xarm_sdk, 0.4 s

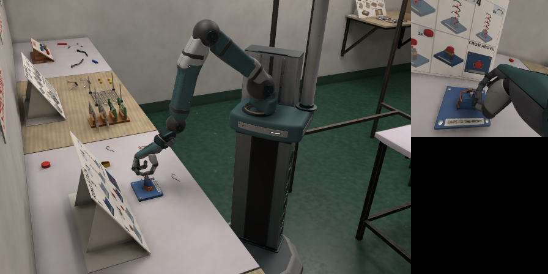R 477 -308 54, 36 13 -92, 41 -91 3, 0, tips 18 39 106, 20 52 108, 6 45 63. Base. Camera 1541 435 916, -80 -37 -47, -42 91 2
arm.set_servo_cartesian([477.1, -308.4, 54.3, 178.1, -22.3, 24.9])
arm.set_gripper_position(0)
arm.move_thumb(18.2, 38.9, 105.7)
arm.move_index(20.1, 52.2, 107.8)
arm.move_middle(6.3, 45.0, 63.1)
base.move(0.0, 0.0, 0.0)

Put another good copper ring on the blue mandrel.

arm.set_servo_cartesian([477.1, -308.3, 53.9, 178.1, -22.3, 25.0])
arm.set_gripper_position(218)
arm.move_thumb(16.2, 16.2, 106.2)
arm.move_index(18.2, 71.2, 107.6)
arm.move_middle(6.3, 42.8, 71.1)
